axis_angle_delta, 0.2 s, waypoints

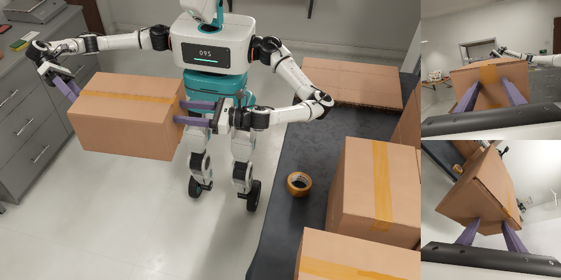R 545 -318 503, 39 81 -44, 69 6 72, 63. L 508 34 507, 10 -99 0, -99 -10 0, 64. Base. Camera 1284 431 1248, -65 -25 -71, -31 95 -6

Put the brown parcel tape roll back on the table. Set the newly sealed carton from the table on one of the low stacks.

right position: -0.3 1.7 0.1; rotation: 0.50 0.18 0.85 1.7; gripper: 6.4
left position: -0.1 -1.2 -0.1; rotation: -0.91 -0.31 -0.28 0.5; gripper: 6.4
base: 1.6 0.0 -0.6
